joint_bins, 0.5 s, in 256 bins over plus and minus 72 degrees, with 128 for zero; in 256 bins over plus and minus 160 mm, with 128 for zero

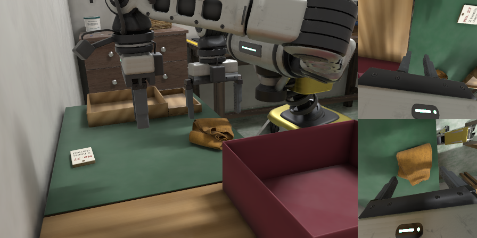R joints 130 -3 -104 106 -54 61 13, 269 104 74, 1 10 -100, -99 11 0, 110. L joints 117 45 -101 85 108 -100 34, 483 253 144, 0 0 -100, -10 -99 0, 32. Torso joints 225. Base. Camera 586 796 350, -29 -89 -36, -94 33 -5

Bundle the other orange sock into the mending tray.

126 128 119 135 122 117 131 255 130 128 125 128 129 129 128 74 127 128 128 128
